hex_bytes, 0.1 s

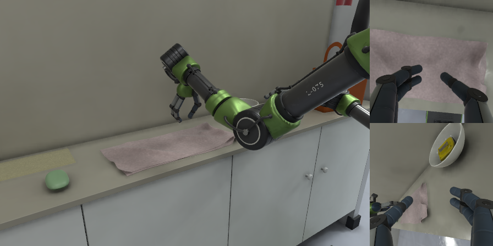R 355 325 1096, -83 42 36, 54 78 33, 70, tips 0 -44 145, 12 43 147, -12 43 147. L -5 329 967, -15 96 22, 84 1 54, 34, tips 0 26 146, 12 -25 147, -12 -25 147. Camera 436, 0 35 94, 100 1 0

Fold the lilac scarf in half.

8008008008008008007248008008008008008008008008007F39208228047D67FABA7800800800800800800800800800
